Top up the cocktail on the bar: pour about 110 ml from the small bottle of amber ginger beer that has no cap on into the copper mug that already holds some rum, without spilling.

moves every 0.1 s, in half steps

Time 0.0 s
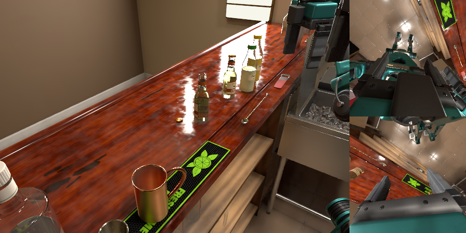C533 R574557396500600500512500401094e619534446 L568541339500600500488500599094e598521282

hold
R499502502496506499500
R496506507489514498500
R489512513481522498500
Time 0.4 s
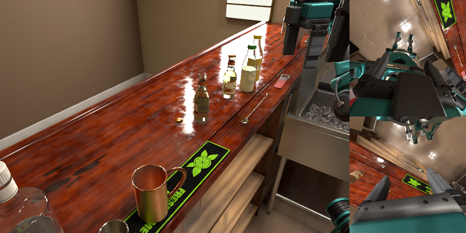C533 R573558397501600494505494400094e619535447 L568541339500600500488500599094e598521282

R486516520472532496500
R483522525466542496500
R478526530462548495500
R476526535460550495500
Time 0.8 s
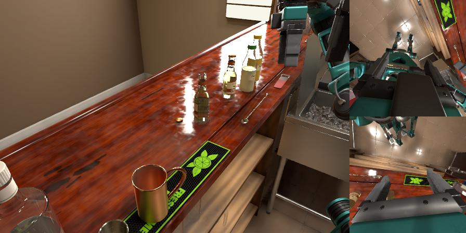C533 R569563403498595467472468409094e619548458 L568541339500600500488500599094e598521282

R476528537460552495500
R479526532466544496500
R483518523475532498500
R488514517481524498500
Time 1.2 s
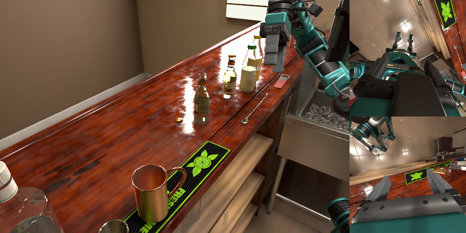C533 R565568410487584448447449432094e616571467 L568541339500600500488500599094e598521282

R490514517483522498500
R488514517483522496500
R484516518483524496500e420598484
R484518520481528496500e459580485
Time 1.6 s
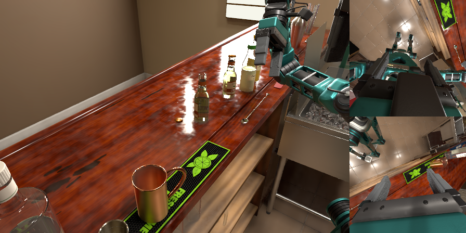C533 R561571414478576439435442451094e600593467 L568541339500600500488500599094e599521282

R487518524479528497500e487568489
R484520527474532496500e497570486
R476528535466542496500e508584482
R473534542460550495500e523590478
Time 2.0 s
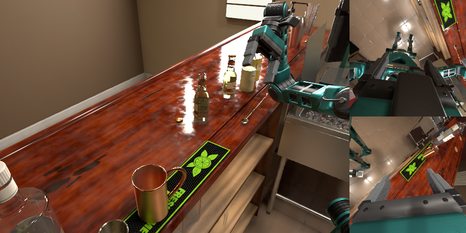C533 R557577420461561431424437487094e599611463 L568541339500600500488500599094e599521282

R473534542459552493500e538584478
R471532542459552493500e552574477
R471534540460552495500e564566476
R473536540460552495500e565564470
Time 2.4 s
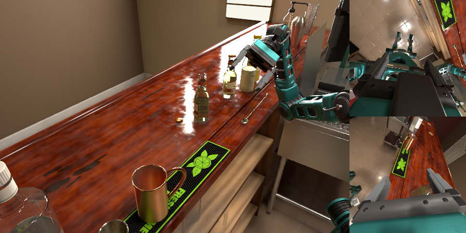C533 R551585430436542436426444538094e610628458 L568541339500600500488500599094e599521282

R473536540460550495500e548564460
R472536536460550495500
R473538531460552495500
R474538529460552495500
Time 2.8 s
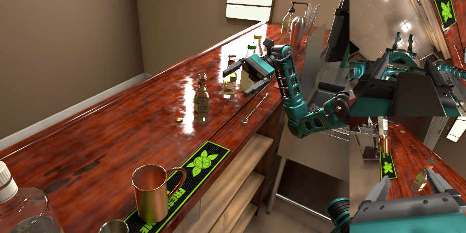C533 R544593438415527455448466578094e618642447 L568541339500600500488500599094e599521282

R476536527460552495500
R479534522462548495500
R483530514466540496500
R486526510474532496500
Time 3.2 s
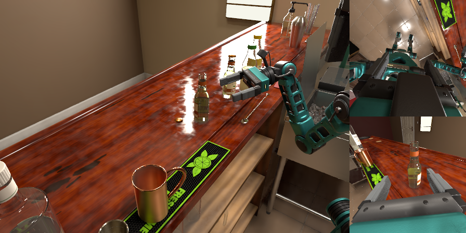C533 R540600442404521480477492597094e623652436 L568541339500600500488500599094e599521282

R489520507481526496500
R495512503487516499500
R498504500494506499500
hold
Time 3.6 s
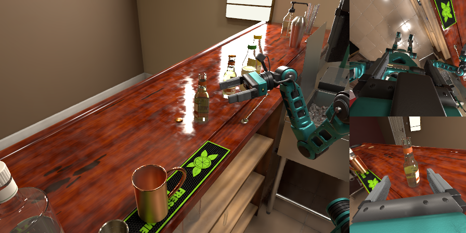C533 R539602443403521488488500599094e624655431 L568541339500600500488500599094e599521282

hold
R500500500
R500502500 L500496500
Re503498487 L500490500e496494499
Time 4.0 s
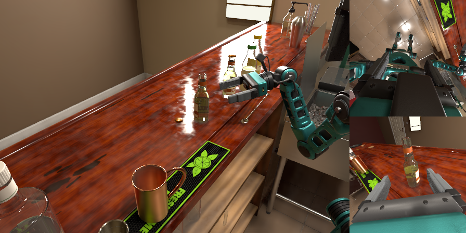C533 R539602442403521488487500599094e624655431 L568541339500600500488500599094e599521282

R500502500e507492478 L500484500e496484499
Re510488473 L500478500e500476498
Re513484470 L500470500e500470500
Re517480467 L500466500e500466500
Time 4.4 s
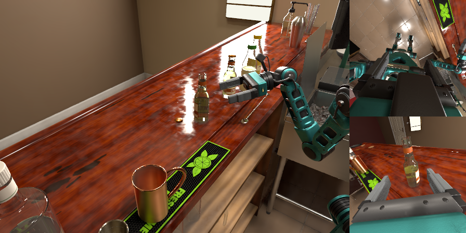C533 R539602442403521488487500599094e626652426 L568535339500600500488500599094e598516282

Re518476465 L500464500e500462498
Re518474463 L500462500e500462498
Re518472463 L500462500e500460500
Re517472467 L500464500e500462500
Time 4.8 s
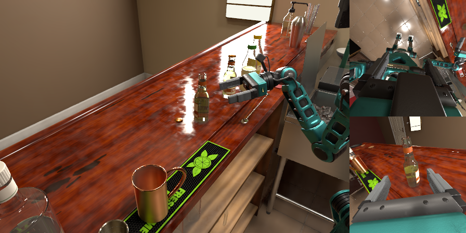C533 R539602442403521488487500599094e630646418 L568526339500600500488500599094e598507282

R500500500e513472470 L500466500e500466500
R500500500e510476475 L500470500e500470500
Re509478479 L500474500e500474500
R500498500 L500480500e500480500
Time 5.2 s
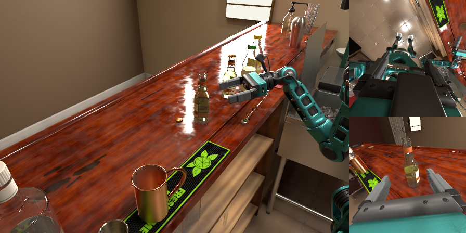C533 R539602442403521488487500599094e632641412 L568520339500600500488500599094e598500282

L500488500e500488500
hold
L500498500
hold
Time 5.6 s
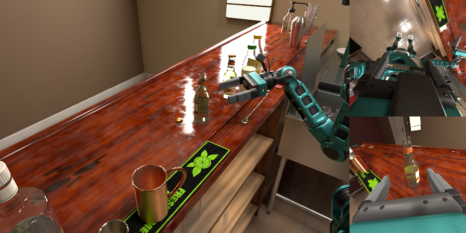C533 R539602442403521488487500599094e633639411 L568519339500600500488500599094e598499282

hold
hold
R486512501
R470528505
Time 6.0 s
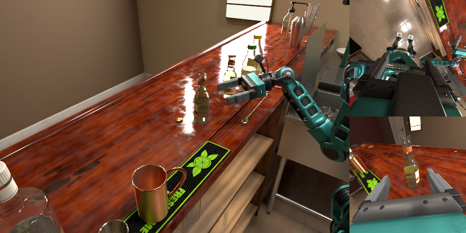C533 R537604443403521488487500599094e632639411 L568519339500600500488500599094e598499282

R454540505
R439546504500502502482
R428538499
R425524496502500500500
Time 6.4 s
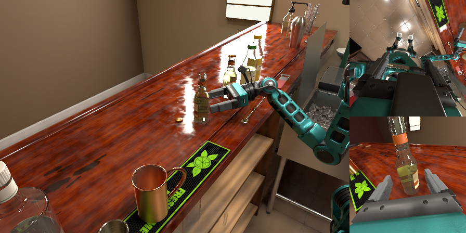C533 R522613443403520488488500599079e625641409 L568519339500600500488500599094e598499282

R435512495
R452506495
R468500495e470500497
R481498498
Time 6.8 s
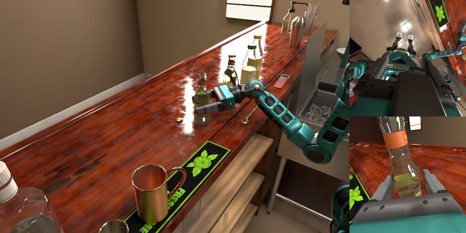C533 R513614442403520488488499599076e617641410 L568519339500600500488500599094e598499282

R492500500
hold
hold
R502500500500500500468
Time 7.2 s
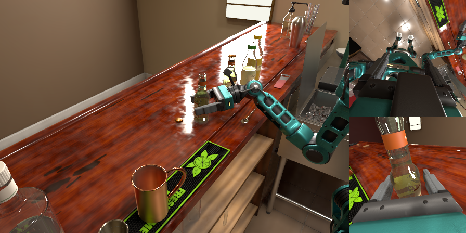C533 R512614442403521488488499599076e616641410 L568519339500600500488500599094e598499282

hold
R500500500
hold
hold
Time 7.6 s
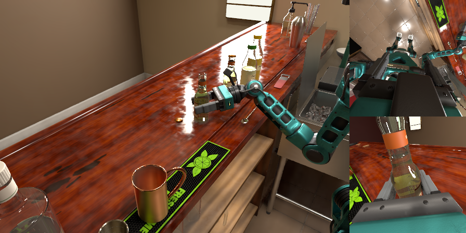C533 R512614442403521488488499599058e616641410 L568519339500600500488500599094e598499282

hold
R500498500500500500490
R500490500500500500490
R500480500500500500490
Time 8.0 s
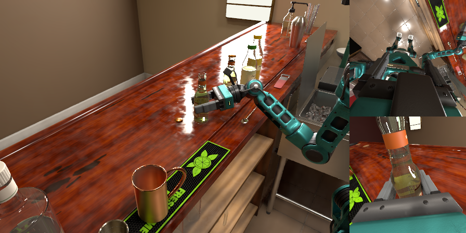C533 R512613442403521488488500599057e616641410 L568519339500600500488500599094e598499282

R497468497
R496462493
R496464493
R496474493
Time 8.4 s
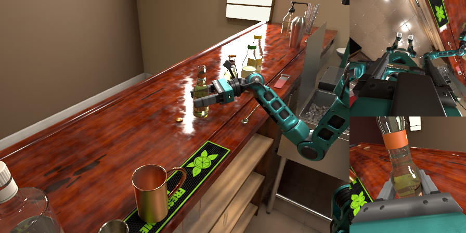C533 R511606441403521488488499599057e613640413 L568519339500600500488500599094e598499282

hold
hold
R500498500
hold
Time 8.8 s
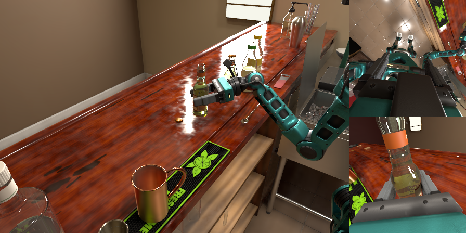C533 R511605440403521488488499599057e612639414 L568519339500600500488500599094e598499282

hold
Re526492533
Re555480567
Re563470579
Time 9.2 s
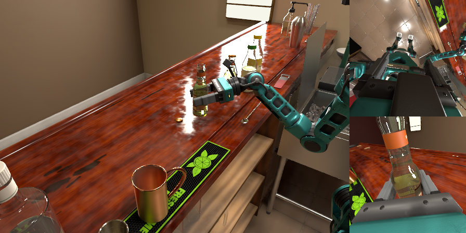C533 R511605440403521488488499599057e618637421 L568519339500600500488500599094e598499282

Re559460580
Re554452579
Re548444577
Re541438574
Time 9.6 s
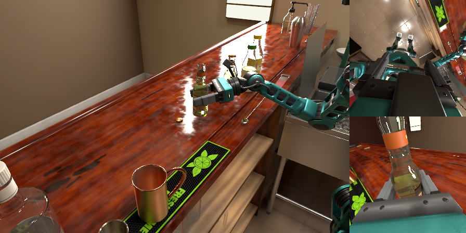C533 R511605440403521488488499599057e630627438 L568519339500600500488500599094e598499282

Re533434568
Re527430561
Re520430555
Re511446538
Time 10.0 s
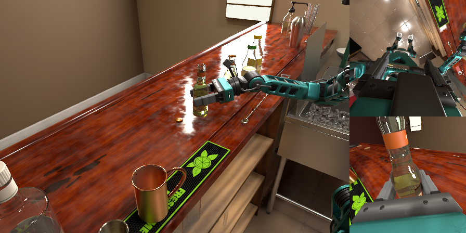C533 R511606440403521488487500599057e636612452 L568519339500600500488500599094e598499282

hold
hold
R488492486504498501500
R476486469511494502500e467496510
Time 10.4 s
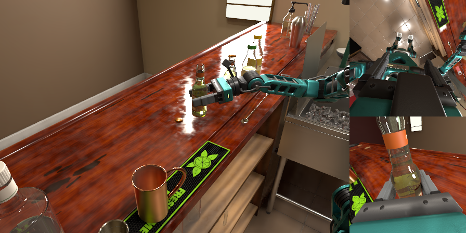C533 R509605438403520487486497599057e635610454 L568519339500600500488500599094e598499282

R460480452515488503500e448490517
R447478441517486504500e430490517
R437478435519484504500e417490514
R434480432522484505500e412486509
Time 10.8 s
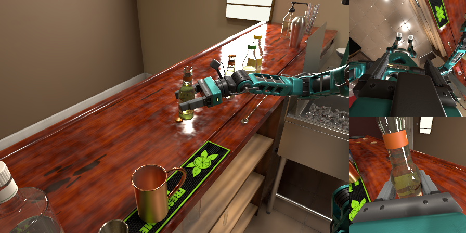C533 R496600425404520479476483596057e620608457 L568519339500600500488500599094e598499282

R432482432522484505500
R430484433520484505500
R428484433518486508500
R428486433518486508500
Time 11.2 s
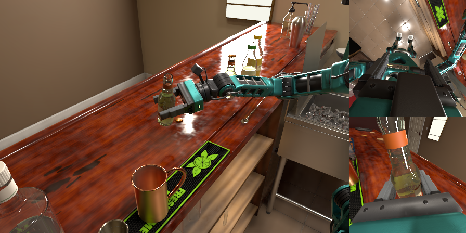C533 R480598410406519472467467589057e600606456 L568519339500600500488500599094e598499282

R430490431520484507500
R430490431520482507500
R431492428519482510500
R433494426519482512500
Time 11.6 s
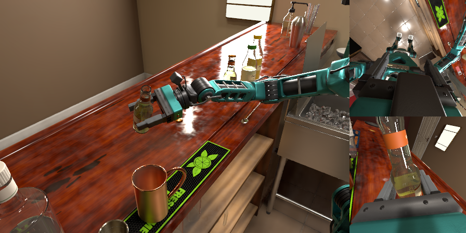C533 R465596395409518463459452578057e581604447 L568519339500600500488500599094e598499282

R436496423522482513500
R438496422524480515500
R446502421524478515500
R456504422523478517500
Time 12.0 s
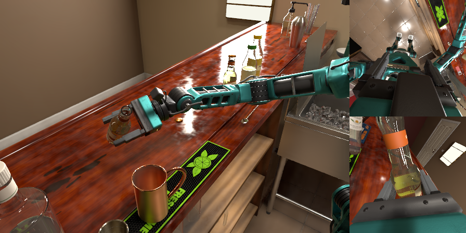C533 R452597378414516452454435561057e566599437 L568519339500600500488500599094e598499282

R472508429523478519500
R484510436523478519500
R496512443521478520500
R508514449519480520500
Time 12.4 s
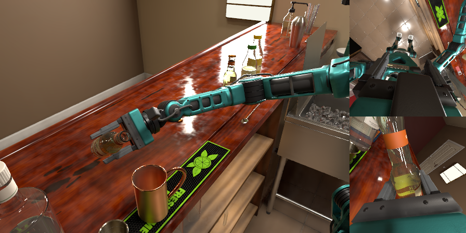C533 R449600364420513441457420541057e559594430 L568519339500600500488500599094e598499282

R518518456517480520500
R521516468517482519500
R520512479512486516500
R515506486509490512500
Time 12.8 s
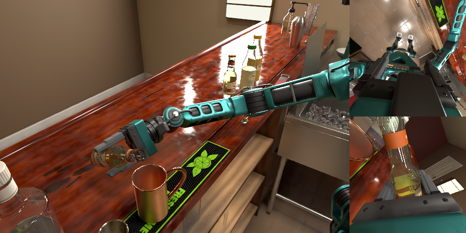C533 R453604358427509433464411527057e561603425 L568519339500600500488500599094e598499282

R507504494
hold
hold
hold
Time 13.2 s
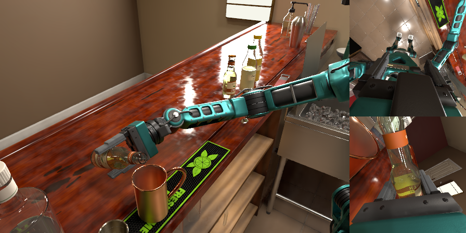C533 R453604358427509432464410526057e561604424 L568519339500600500488500599094e598499282

hold
hold
R502498500
hold
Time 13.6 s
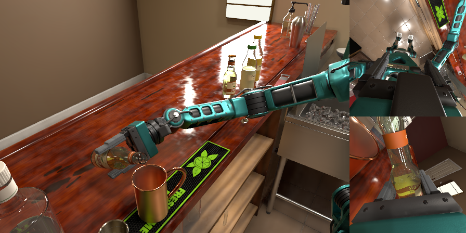C533 R454604358427509432465410526057e561604424 L568519339500600500488500599094e598499282

hold
hold
hold
hold
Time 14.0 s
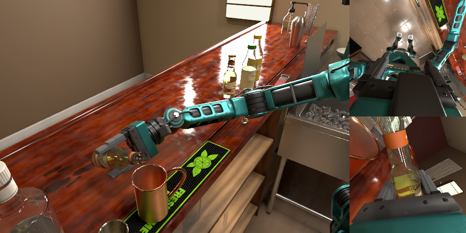C533 R454604358427509432465410526057e561604424 L568519339500600500488500599094e598499282

hold
hold
R498496500504500507500
R497494503509500512500
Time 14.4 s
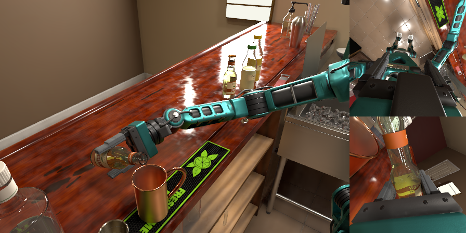C533 R453604358427508432468408524057e561604424 L568519339500600500488500599094e598499282

R496494501512500516500
R494490501513500519500
R496488501513500519500
R499486502512500518500
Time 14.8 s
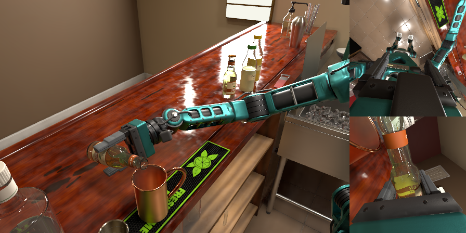C533 R452602358426505433481403514057e561606422 L568519339500600500488500599094e598499282

R498486500512500516500
R498488500512500514500
R500492500506500509500
R502494500
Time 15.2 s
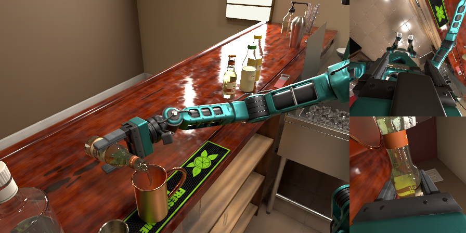C533 R452600358426503433489401508057e561607421 L568519339500600500488500599094e598499282

R502496500500500502500
R500496500503500503500
R500496500
R500496500
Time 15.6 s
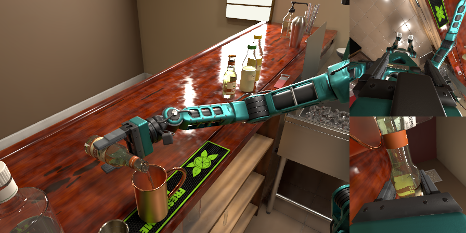C533 R452599358426503433490401507057e561607421 L568519339500600500488500599094e598499282

R500496500502500501500
R500496500503500503500
hold
R502498500500500502500
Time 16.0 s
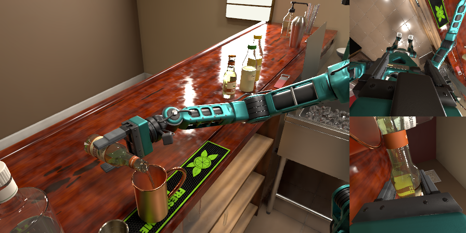C533 R452599358425502433492400506057e561607421 L568519339500600500488500599094e598499282

R502496500
R502496500500500502500
R500496500503500503500
hold
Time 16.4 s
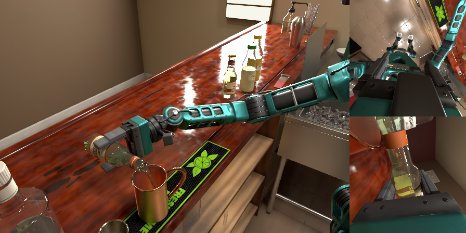C533 R452599358425502433494400504057e561607421 L568519339500600500488500599094e598499282

R500496500
R500496500500500502500
R500496500503500503500
R502498500
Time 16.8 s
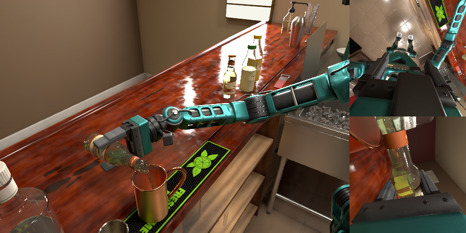C533 R452598358425501433495400503057e561607421 L568519339500600500488500599094e598499282

hold
R500496500500500502500
R500496500503500503500
hold
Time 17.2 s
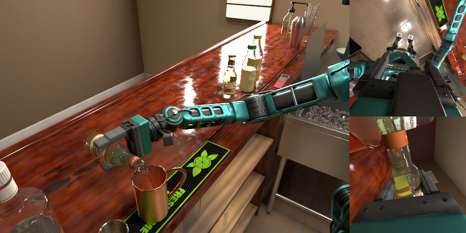C533 R452598358425501433497400502057e561607421 L568519339500600500488500599094e598499282

R500496500500500502500
R500496500500500502500
R502496500502500501500
hold
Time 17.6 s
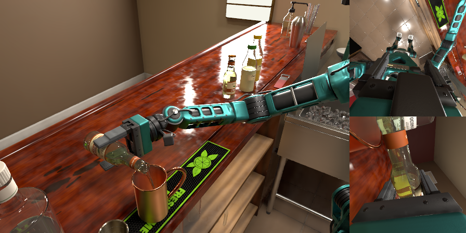C533 R452597358425501433498400501057e561607421 L568519339500600500488500599094e598499282

R500496500501500504500
R500496500
R500498500502500501500
R500496500502500501500
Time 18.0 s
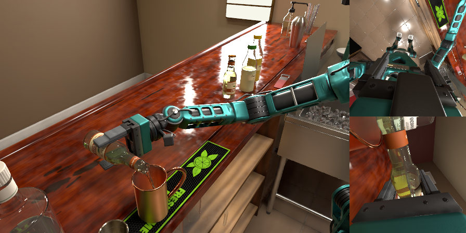C533 R452597358425500433500400500057e561607421 L568519339500600500488500599094e598499282

R502496500
R502496500500500502500
R500496500
R500496500500500502500
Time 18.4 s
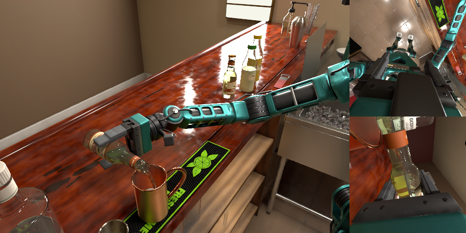C533 R452596358425500433501400499057e561607421 L568519339500600500488500599094e598499282

R500496500503500503500
R502496500
hold
R500496500
